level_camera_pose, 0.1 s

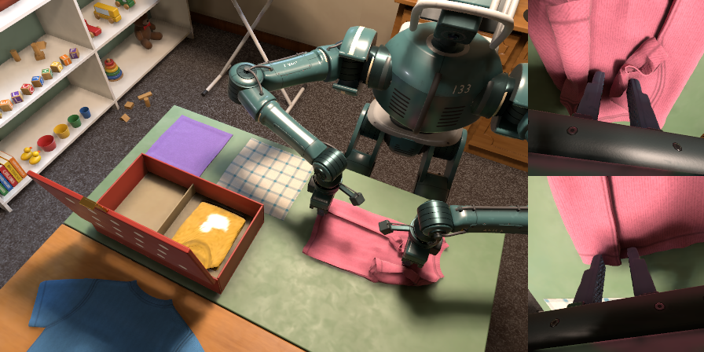R 151 917 601, 5 99 12, -41 13 -90, 28. L 351 918 456, 5 99 11, 42 -12 90, 29. Base. Camera 946, -1 79 61, 100 1 0
R538729400505599512459513410028 L588730364505599511542488590029 B500500500

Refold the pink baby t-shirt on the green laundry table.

R537729399504600509459509409032 L587730363504600508542491590033
